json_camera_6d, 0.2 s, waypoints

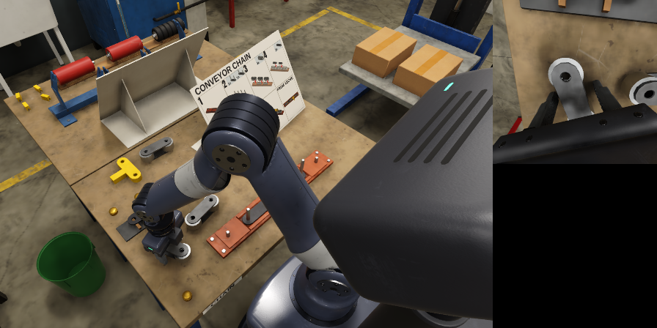R -203 226 909, 0 64 77, 41 -70 58, 62. Base. Camera 858, 0 -64 -77
{"arm": {"position": [-0.203, 0.226, 0.909], "rotation": [-0.914, -0.310, 0.260, 0.405, -0.704, 0.583], "gripper": 0.062}, "base": [0.000, 0.000, 0.000]}

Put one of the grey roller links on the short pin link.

{"arm": {"position": [-0.203, 0.227, 0.910], "rotation": [-0.914, -0.311, 0.260, 0.405, -0.704, 0.583], "gripper": 0.062}, "base": [0.000, 0.000, 0.000]}
